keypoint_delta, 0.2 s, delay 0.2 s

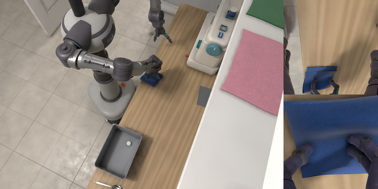R 69 1052 529, 0 100 1, -86 0 51, 36, tips 0 -25 95, 8 23 96, -8 23 96. L 124 942 711, 28 95 -13, 86 -31 -39, 83, tips 0 50 96, 8 -50 97, -8 -49 97. Camera 1845, 0 93 37, 100 0 0

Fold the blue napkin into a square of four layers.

R488502507509500507492501492t500501501i500503501m500506501 L500500500t500500500i500501500m500500500
